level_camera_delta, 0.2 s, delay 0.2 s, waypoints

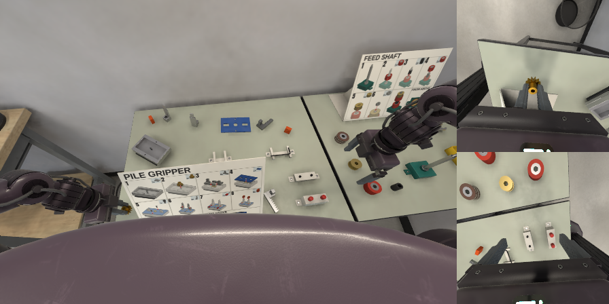R 418 529 246, -1 100 0, 2 0 -100, 110. L -373 646 127, 21 98 3, -16 0 99, 17. Base. Camera 722, 0 88 48, 100 0 0

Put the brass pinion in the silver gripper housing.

R500500500 L490500510501501501483
